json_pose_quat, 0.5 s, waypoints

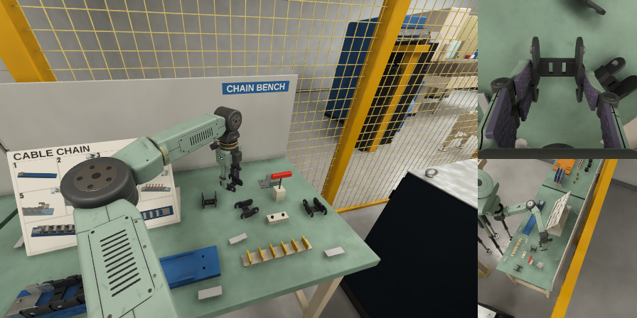R 761 -184 79, 3 -1 -100, -54 84 -2, 55. Base. Head -20 31. Camera 240 -31 502, 80 -29 -52, -34 -94 0
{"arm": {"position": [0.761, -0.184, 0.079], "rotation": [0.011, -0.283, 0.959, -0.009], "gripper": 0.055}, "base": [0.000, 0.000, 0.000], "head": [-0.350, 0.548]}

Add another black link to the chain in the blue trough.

{"arm": {"position": [0.664, -0.013, 0.114], "rotation": [0.014, -0.462, 0.887, -0.028], "gripper": 0.045}}
